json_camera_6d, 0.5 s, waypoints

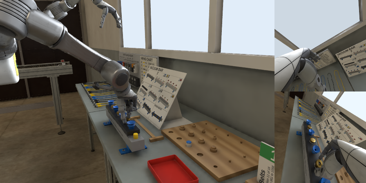R -44 112 868, 5 97 25, 32 -25 91, 19, tips 15 26 134, 16 74 135, 7 48 68, -11 46 61. L -163 -405 1278, 4 97 24, -84 17 -51, 104, tips 9 10 133, 25 -112 135, 6 -113 135, -11 -113 131. Camera 415, -5 -97 -24
{"right": {"position": [-0.044, 0.112, 0.868], "rotation": [-0.946, -0.035, 0.323, 0.321, -0.248, 0.914], "gripper": 0.019, "thumb": [0.015, 0.026, 0.134], "index": [0.016, 0.074, 0.135], "middle": [0.007, 0.048, 0.068], "ring": [-0.011, 0.046, 0.061]}, "left": {"position": [-0.163, -0.405, 1.278], "rotation": [0.540, 0.181, -0.822, -0.841, 0.168, -0.515], "gripper": 0.104, "thumb": [0.009, 0.010, 0.133], "index": [0.025, -0.112, 0.135], "middle": [0.006, -0.113, 0.135], "ring": [-0.011, -0.113, 0.131]}}

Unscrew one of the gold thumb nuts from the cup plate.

{"right": {"position": [-0.043, 0.113, 0.867], "rotation": [-0.891, -0.068, 0.448, 0.451, -0.239, 0.860], "gripper": 0.021, "thumb": [0.014, 0.025, 0.134], "index": [0.016, 0.077, 0.135], "middle": [0.007, 0.048, 0.077], "ring": [-0.011, 0.044, 0.071]}, "left": {"position": [-0.163, -0.405, 1.278], "rotation": [0.539, 0.181, -0.822, -0.841, 0.168, -0.515], "gripper": 0.104, "thumb": [0.009, 0.010, 0.133], "index": [0.025, -0.112, 0.135], "middle": [0.006, -0.113, 0.135], "ring": [-0.011, -0.113, 0.131]}}
